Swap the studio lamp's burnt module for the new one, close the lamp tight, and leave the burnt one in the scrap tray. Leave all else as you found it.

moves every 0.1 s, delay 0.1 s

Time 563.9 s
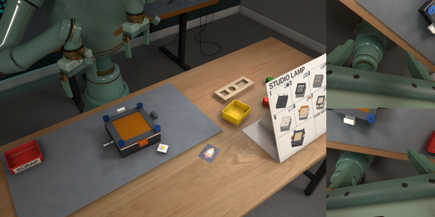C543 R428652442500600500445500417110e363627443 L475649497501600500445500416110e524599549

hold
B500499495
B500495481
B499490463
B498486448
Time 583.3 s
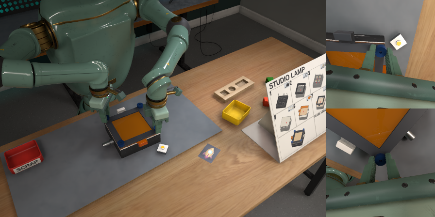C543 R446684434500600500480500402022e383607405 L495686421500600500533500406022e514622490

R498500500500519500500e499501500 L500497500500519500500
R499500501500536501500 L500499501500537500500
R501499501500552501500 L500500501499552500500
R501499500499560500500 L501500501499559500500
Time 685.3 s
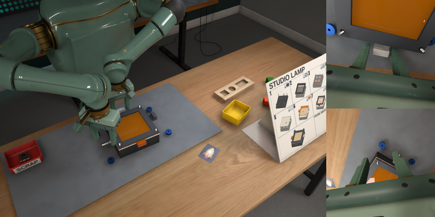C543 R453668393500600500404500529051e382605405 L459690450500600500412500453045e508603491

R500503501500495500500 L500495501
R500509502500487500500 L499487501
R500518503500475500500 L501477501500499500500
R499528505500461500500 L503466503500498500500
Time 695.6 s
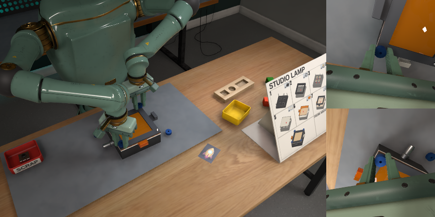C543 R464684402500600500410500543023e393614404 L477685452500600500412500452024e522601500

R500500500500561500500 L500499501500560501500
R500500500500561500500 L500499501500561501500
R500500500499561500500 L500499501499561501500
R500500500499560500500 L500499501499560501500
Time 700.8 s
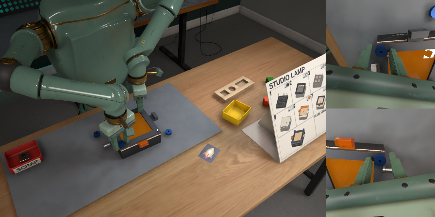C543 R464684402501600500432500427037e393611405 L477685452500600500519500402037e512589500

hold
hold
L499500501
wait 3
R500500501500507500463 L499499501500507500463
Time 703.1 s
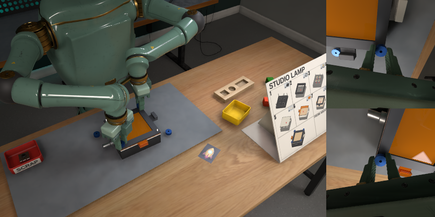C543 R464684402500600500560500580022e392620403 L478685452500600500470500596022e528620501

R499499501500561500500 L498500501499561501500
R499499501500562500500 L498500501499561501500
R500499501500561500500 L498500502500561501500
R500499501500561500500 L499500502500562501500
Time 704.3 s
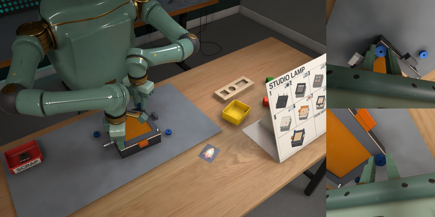C543 R464684402500600500507500400022e391632403 L477685451500600500585500447022e526645502

hold
R500499499499492500515 L500500502500492500515
R500499499499481500500 L500500502500481500500
R500499500500463500500 L500500502501464500500
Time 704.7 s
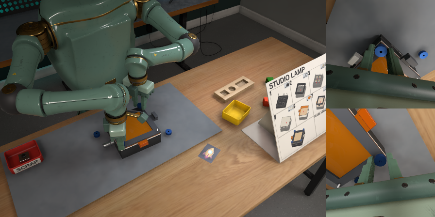C543 R464684402500600500514500401038e391631403 L477685451500600500588500453037e526645502

R500499501500448501500 L499499501501448500500
R500499500500440500500 L499499500501440500500e504481500
R500499501500439500500 L499499500500439500500
R499499501500439500500 L499499501500439500500
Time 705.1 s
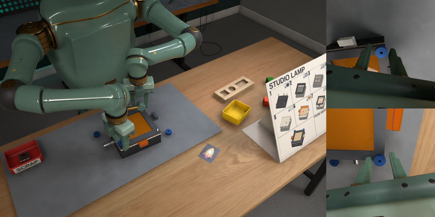C543 R464684402500600500577500437037e391627403 L477686452500600500597500525037e528638502

R499500501500439500500 L500499501501439500500
R500500500500439500500 L500499500501439500500
R500499500500440500500 L500499500501440500500e501481499
R500499501500439500500 L499499501501439500500
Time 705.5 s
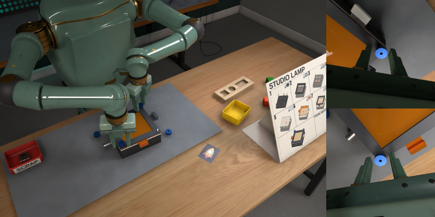C543 R464684402500600500598500520037e391623403 L477686452500600500542500591037e529629502

R500499500500439500500 L499499501501439500500
R499499500500440500500 L499498501501439499500
R499499501500439500500 L500499501501439499500
R500499501500440500500 L500499500500440500500e496481499
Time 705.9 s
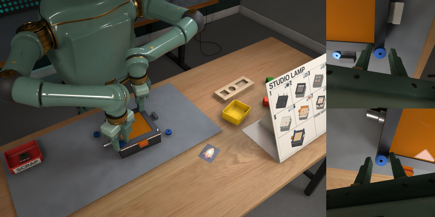C543 R464684402500600500547500588037e392619403 L477685452500600500455500589037e528620501

R500499500500439500500 L499499500500440500500
R500499500500440500500 L499499501501440500500
R499500500500439500500 L499499501501439500500
R500500501500439500500 L500499500500439500500
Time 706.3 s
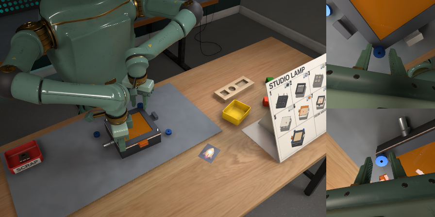C543 R464684402500600500462500592037e392616404 L477685452500600500403500523037e526611501

R500499501500438500500 L500500501500439500500
R500499501501439500500 L499499501500439500500
R499499500500439500500 L499499501501439500500
R499499500500439500500 L499499500501439500500
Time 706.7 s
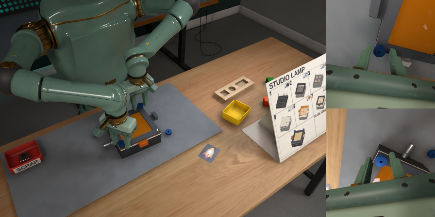C543 R464684402500600500404500528037e393613404 L477685452500600500421500438037e522601500

R500499500500439500500 L500499500500439500500
R500499501500439501500 L499499500500439500500
R500499501500444500500 L499500501500444500500
R499500501500465500500 L500500501500465500500
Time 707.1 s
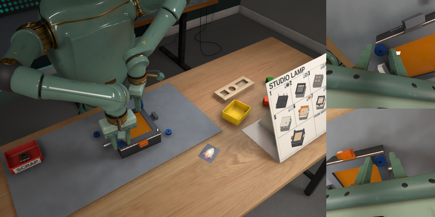C543 R464684402500600500418500443037e394611405 L477685452500600500498500400037e515592500

R500500500500486500500 L500499500500487500500
L500499501500498500500
R500499500
hold
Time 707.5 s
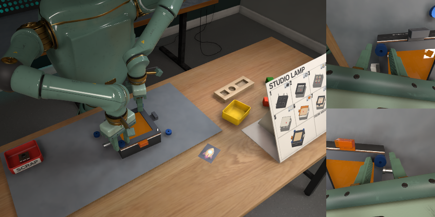C543 R464684402500600500432500427037e394610405 L477685452500600500520500402037e512588500

hold
hold
R500500501500508500463 L500500500500508500463
R500499501500518500500 L500500500500519500500
R500499501500536500500 L499500501500536500500
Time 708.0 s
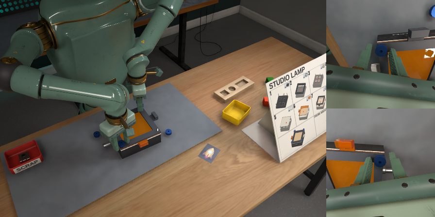C543 R464684402500600500429500430036e394610405 L477685452500600500515500401035e512589500

R500499500500552500500 L500500501500552500500
R500499500500559500500 L500499500500559501500
R500499500499561500500 L500499500499561501500
R500499501500561500500 L500499499499561501500
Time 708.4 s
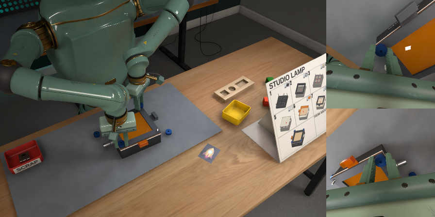C543 R464684402500600500401500488023e393612405 L477685452500600501451501413023e519596500

R500499501500561500500 L499499499499562500500
R500499501500560500500 L499499499499561501500
R500499501500561500500 L499499499499561501500
R500499502500561499500 L499499499499561501500
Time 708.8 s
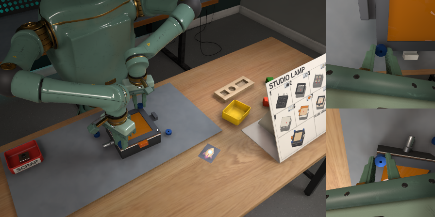C543 R464684402500600500428500569023e393615404 L478685452500600501402501483022e524606501

R500499502500561499500 L498499499499561501500
R500499502500561500500 L498499499499562501500
R500499502500560500500 L498499499499561502500
R500499502500560500500 L498499500499561502500
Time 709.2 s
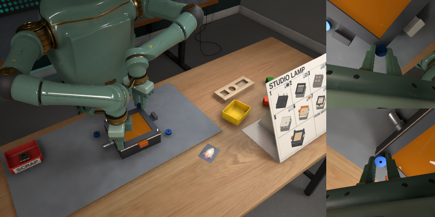C543 R464684402500600500509500600023e392618404 L478686452501600501425500566022e527616501

R500499502500561500500 L498499500499562501500
R500499501499561500500 L498499501499561501500
R500499501499562500500 L498499501499561501500
R500499501499560500500 L499499501499561501500
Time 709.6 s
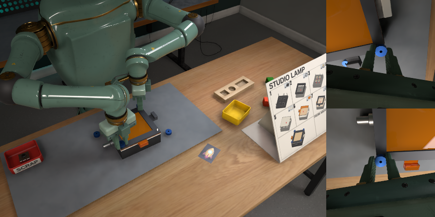C543 R464684402500600500583500556023e392621403 L478686452500600500503500600022e529625502

R499499501500561500500 L499499502499562501500
R499499501500561500500 L499499502499561501500
R499499500500561500500 L499500503500562501500
R499499500499561500500 L500500503500562501500
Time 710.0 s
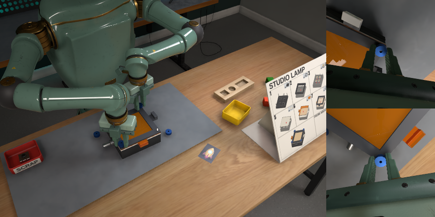C543 R464685402500600500596500472023e391626403 L478686451500600500579500561022e528633502

R499498500499561500500 L500500503500562501500e497524502
R500498499499561500500 L500500503500561501500
R500498499499558500500 L500500503500558501500
R500498499499537500500 L500500502500537501500
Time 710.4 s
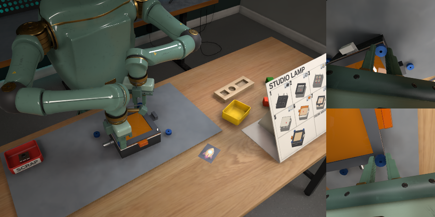C543 R464685403500600500539500408022e391630403 L477686451500600500597500477022e527642502

L500500502500514501500
R500498499499502500500
hold
R500498499499498500515 L501500502500499500515
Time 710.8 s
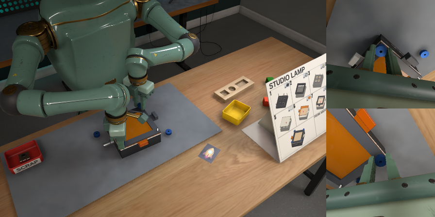C543 R464685403500600500506500400022e391632404 L477686451500600500585500447022e526645502

R500498499499492500500 L501500502500492500500
R500498499499482500500 L500499501501482500500
R500498499500464500500 L499499500501465500500e502490499
R500498499500448500500 L499499500501449500500
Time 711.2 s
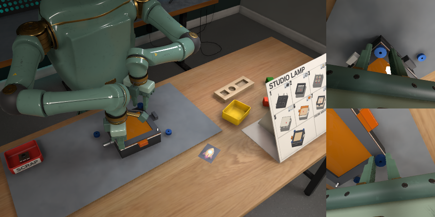C543 R464685403500600500518500402022e391632403 L478686452500600500591500458037e527644503

R500499499499439500500 L499499501500441500500
R499499499499437500500 L499499501500439500500
R499499501500438500500 L499499501501438500500e503480499
R500499501500439500500 L500499500501439500500
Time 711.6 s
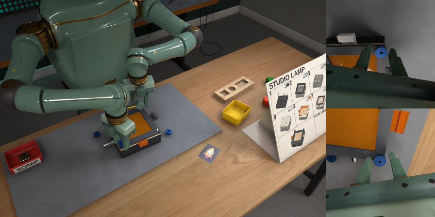C543 R464684402500600500584500445037e391627403 L477686452500600500593500536037e529636502

R500499501500438500500 L500499500501439500500
R499500501500440500500 L500499500501440500500
R500499501500439500500 L499499501501439500500
R500499500500439500500 L499499501501439499500e498481498
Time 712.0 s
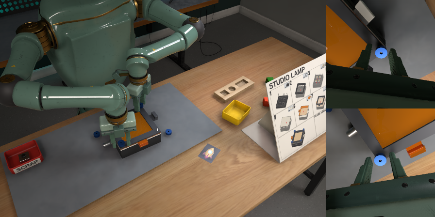C543 R464684402500600500595500530037e391623403 L478686452500600500532500595037e529627502

R500499500500440500500 L499499501501440499500
R499499500500439500500 L499499500501439500500
R499500501500439500500 L499499500500440500500
R500499501500439500500 L500499500500439500500
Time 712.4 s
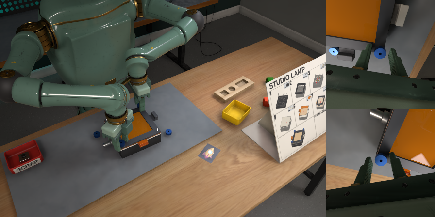C543 R464684402500600500537500593037e392619403 L477686452500600500447500585037e528618501

R500499500500440500500 L500499501501439500500
R500499500500439500500 L500499501501438500500
R499500500500439500500 L499499500500439500500
R499499501500439500500 L499499500500440500500
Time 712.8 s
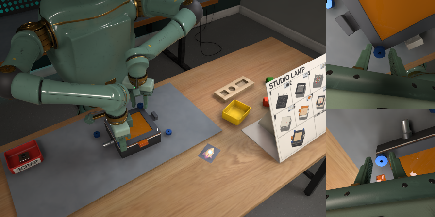C543 R464684402500600500451500587037e392616404 L478686452500600500401500511037e525609501

R500499501500439500500 L499499501501439500500
R500499501500439501500 L499499501501440500500
R500499500500439501500 L499499500500439500500
R500500500501440500500 L500500500500440500500
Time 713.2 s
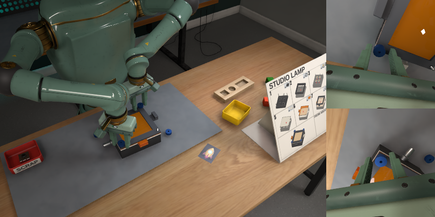C543 R464684402500600500401500516037e393613404 L477686452500600500429500430037e520599500

R499500500501439500500 L499500500500439500500
R500499500500443500500 L499499500500443500500
R500499500500464500500 L500499501500464500500
R500499501500486500500 L500499501500486500500
